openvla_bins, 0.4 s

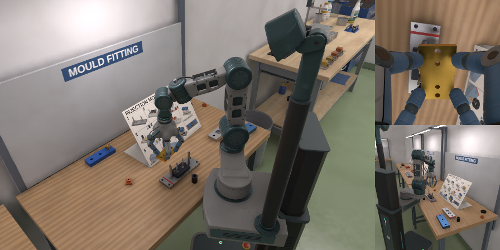R -92 109 1223, -1 80 59, -21 -58 79, 59, tips 0 -39 157, 39 0 157, 0 39 157, -39 0 157. Base. Camera 1819, -1 -81 -59

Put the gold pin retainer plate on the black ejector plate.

167 146 154 128 149 144 71 128 128 128 128 128 128 128 128 128 128 128 128 128 128 128
